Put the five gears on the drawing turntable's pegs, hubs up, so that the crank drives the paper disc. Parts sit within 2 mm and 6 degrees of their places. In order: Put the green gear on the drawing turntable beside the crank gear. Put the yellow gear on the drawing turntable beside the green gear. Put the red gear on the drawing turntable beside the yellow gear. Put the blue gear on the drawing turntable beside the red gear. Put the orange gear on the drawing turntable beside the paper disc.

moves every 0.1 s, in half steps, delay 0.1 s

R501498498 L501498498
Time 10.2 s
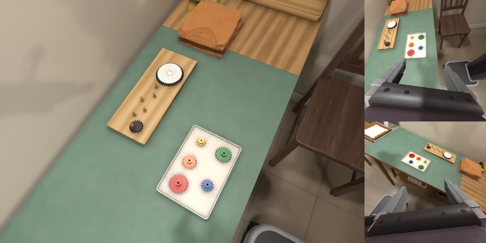C564 R606603294422561516495469595094e646500280 L500616224528568568577527442094e512514177

B504499506
B515496520
R496500501 B529492537
L490504507 B541489551
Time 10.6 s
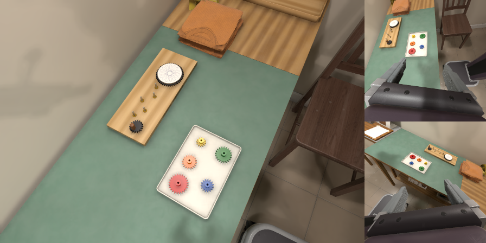C564 R600603296422561513492469595094e642500282 L498615222525567569579528445094e511514177

B547488559
B546489559
B540490552
B530492539
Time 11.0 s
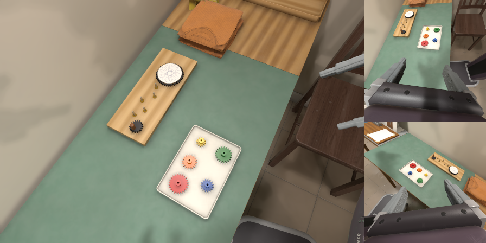C564 R565604308421561499475470592094e613500299 L477616217514568572587526459094e501515173

B515496520
hold
hold
hold
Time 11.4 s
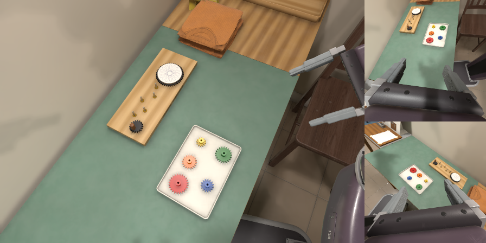C564 R557603308421561495471469590094e600500305 L473616213509568573589527464094e497514171

hold
hold
hold
hold
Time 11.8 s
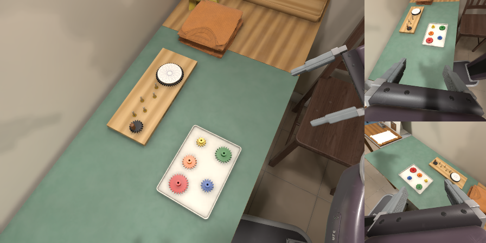C564 R556603309421561495471469591094e599500305 L473616214510568573589527463094e497514171

hold
hold
R495510497
R486524495499500498496e494522514 Le498500501
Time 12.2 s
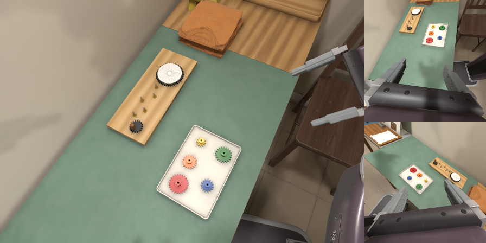C564 R557603309421561495471469591094e599500305 L473616213510568573589527463094e497514171

R474546495498502494500e481536520 Le496500501
R462568492495504489482e468550534 Le496500501
R456582489493506481500e448556545
R455586488491508475478e429556543 Le502502501
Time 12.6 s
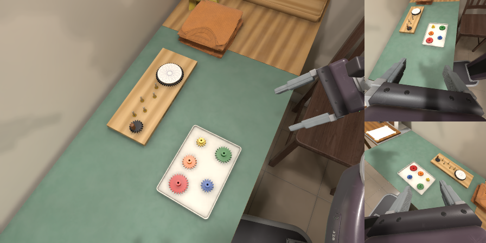C564 R550615308424565495471473592072e596508311 L473616213509568573589527463094e496514171

R455590486488510472500
R456590485487512468491
R456590485489512468500
R457588487490510472500
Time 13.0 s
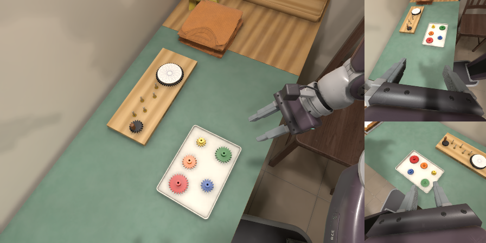C564 R539636306438578492473488596040e577521319 L473616214509568573589527463094e497514171

R459586488491508475500
R462584490494508479500
R471572493496506487500
R479558493
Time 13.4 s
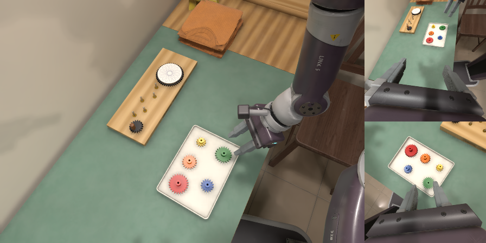C564 R530655303452587489478499597040e555535320 L473616214509568573589527463094e497514171

R487538497501502498500
R493522498
R498508499
R502502499
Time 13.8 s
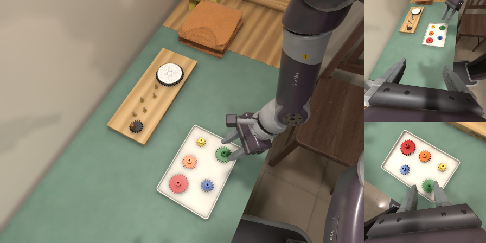C564 R527662303453588490479500598040e548544319 L473616214510568573589527463094e497514171

hold
hold
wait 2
R502496499
hold
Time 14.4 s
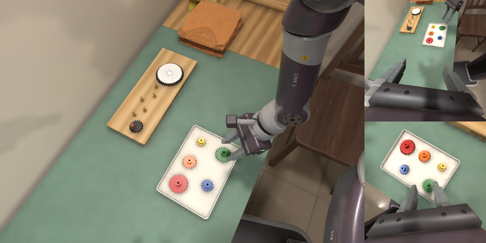C564 R527662303453588490479500598040e548544319 L473616214510568573589527463094e497514171

hold
hold
R496506501
R490516503500500500492
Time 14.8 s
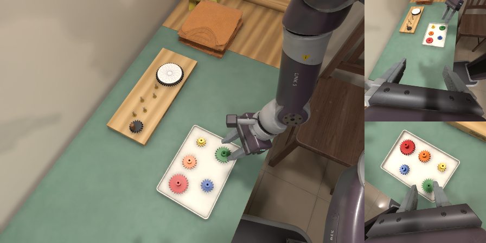C564 R527662303453588490479500598040e548544319 L473616213510568573589527463094e497514171

R487526504501502502500
R483534505501504502500
R488536503500504500500
R496530501
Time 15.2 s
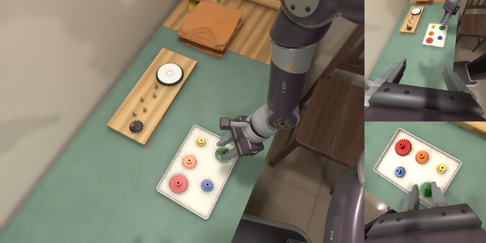C564 R523670304453588491481500598032e544552319 L473616214510568573589527463094e497514171

R501520498500502500500
R502510499
R504504499
R502500499
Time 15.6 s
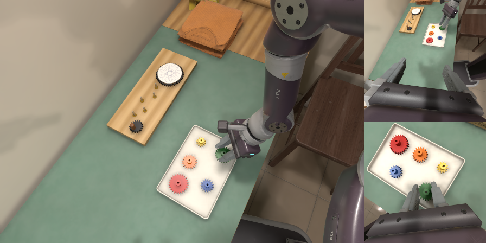C564 R523673305453588491482500598032e544555320 L473616214510568573589527463094e497514171

hold
hold
R502502499501500502492
R502506499501500502468
R502504499500500500500
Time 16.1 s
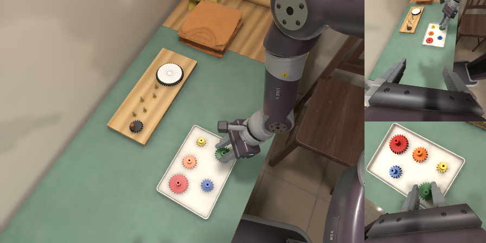C564 R523674305452587491482500598025e544556320 L473616213510568573589527463094e497514171

hold
hold
hold
R500490500
R492476502
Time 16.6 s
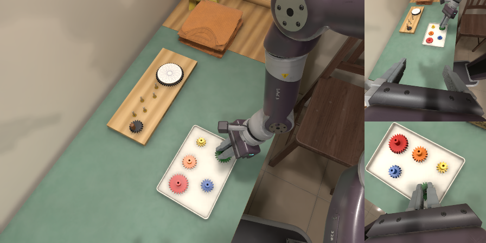C564 R523674305452587491481500598015e544556320 L473616213510568573589527463094e497514171

R470460512
R448450523
R428452532500502500500
R415462538501506502500
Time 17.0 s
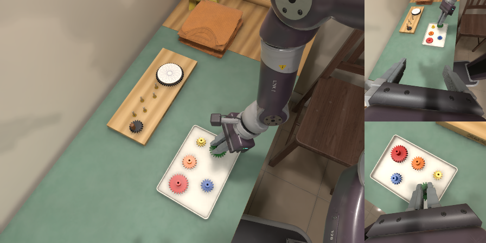C564 R517667308453588491482500598015e541548317 L473616214510568573589527463094e497514171

R408470542501508502500
R408478542499510502500
R408482542501510502500
R408486542501512502500
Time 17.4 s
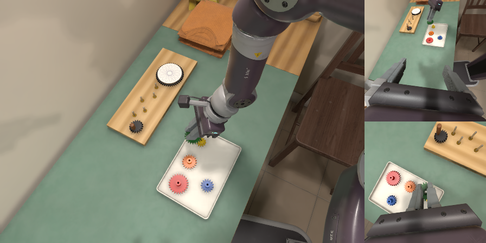C564 R498660317452588493487500599015e532542314 L473616213510568573589527463094e497514171

R408488542501512502500
R406492543501512502500
R406496543501510502500
R408498542501508502500
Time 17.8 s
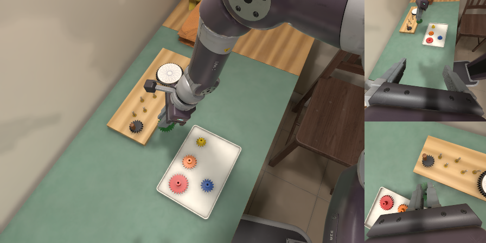C564 R475658328452588498496501600015e522545312 L473616213509568573589527463094e497514171

R416500540
R425504535
R439506527501502502500
R452508522
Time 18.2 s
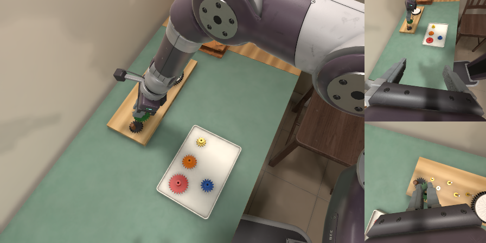C564 R459659335452588499499501600015e517550313 L473616214509568573589527463094e497514171

R470508512
R485506506
R497502503
hold
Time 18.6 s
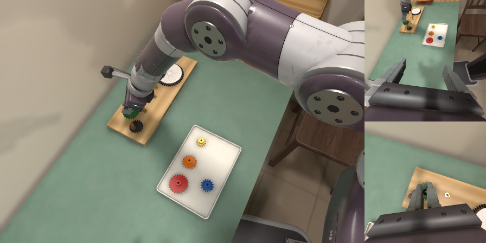C564 R451661339452588499500501600015e515557313 L473616214510568573589527463094e497514171

hold
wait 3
R503498497
hold
hold
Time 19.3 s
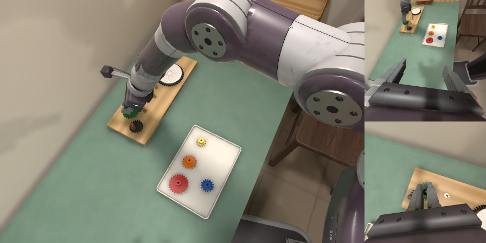C564 R451661339452588500500500600015e515558313 L473616214510568573589527463094e497514171

hold
R504500499502498499500
R505504503501498498500
R505504505501498496500
R505504503501498496500
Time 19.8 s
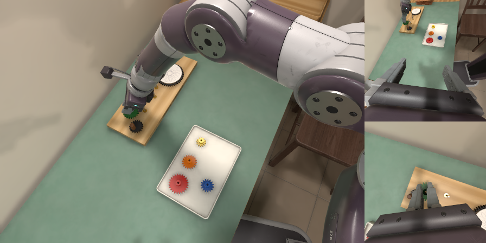C564 R452662339453588500499500600015e515558313 L473616213510568573589527463094e497514171

R504504501
R504506499
R503506497
R501506498
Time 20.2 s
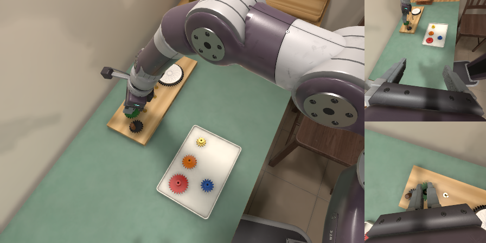C564 R452663340454589499498500600015e515560313 L473616214510568573589527463094e497514171

R501508498
R503510497
R503510497
R503510497
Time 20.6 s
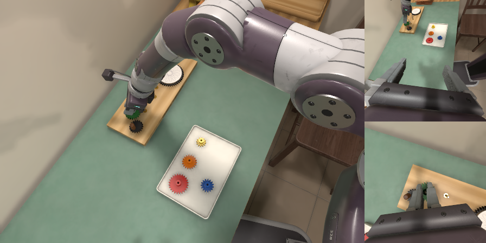C564 R452665340454589500498499600014e515562313 L473616214510568573589527463094e497514171

R503508497
R501508498
R501510498
R501508498
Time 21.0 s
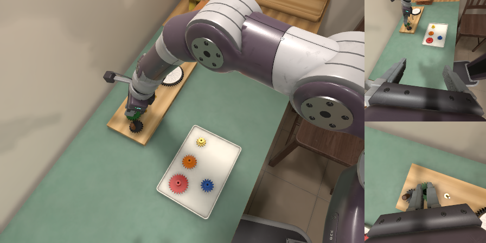C564 R452668340454589500498499600014e515564313 L473616214510568573589527463094e497514171

R501510498
R501512496
hold
R501500498
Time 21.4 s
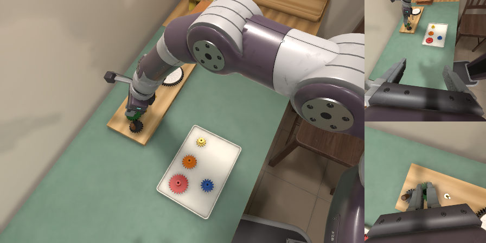C564 R452668340454589500498499600014e515565313 L473616213509568573589527463094e497514171

hold
hold
hold
hold
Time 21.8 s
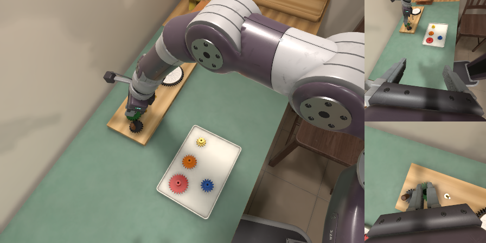C564 R452668340455589499498500600014e515564313 L473616214510568573589527463094e497514171

hold
R501496496
R501492496
R501490496500504500500
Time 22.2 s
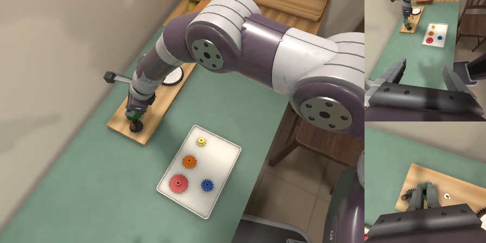C564 R452668340455589500498499600014e515564313 L473616214510568573589527463094e497514171

R501492498498512501500
R502494499498518501500
R502494499500520500500
R501496498500514500500
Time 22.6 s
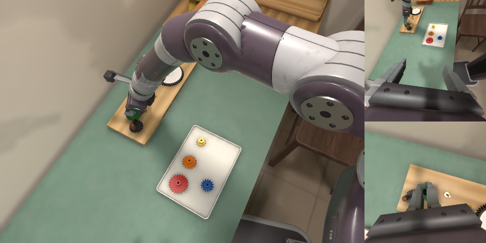C564 R452667340455589503506500600014e514563313 L473616214510568573589527463094e497514171

R501500498
R501504498500502500500
R503504497
R503504497
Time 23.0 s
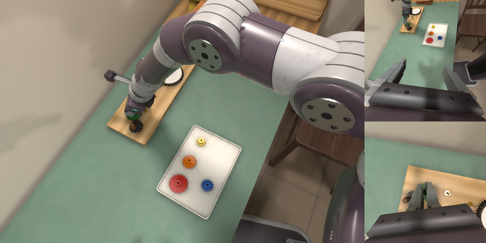C564 R452668341455589506512499599014e514563312 L473616214510568573589527463094e497514171

R503506497
R501506498
R501504498
R501502498
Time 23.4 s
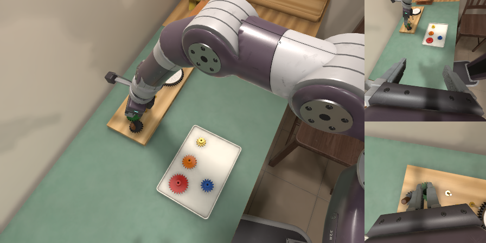C564 R452670341456589506512499599014e514565312 L473616214510568573589527463094e497514171

hold
hold
hold
R503500497498500501510
hold
